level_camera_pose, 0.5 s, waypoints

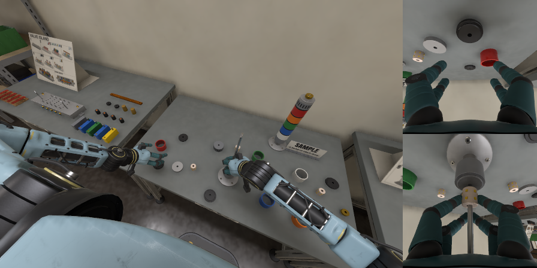R 127 591 318, -19 78 60, -95 0 -30, 19, tips 19 -17 130, 19 18 130, -19 5 130, -19 -5 130. L -215 614 378, 37 74 55, -83 0 56, 80, tips 18 49 131, 19 -48 131, -19 -48 131, -19 48 131. Base. Camera 710, 0 78 63, 100 0 0
R532648329481578560405500470019t500500500i500500500m500500500r500500500 L446654345537574555417500556080t500500500i500500500m500500500r500500500 B500500500

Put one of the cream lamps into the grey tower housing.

R532649329481578560405500470004t500513495i500478490m500481489r500519489 L446654345537574555417500556081
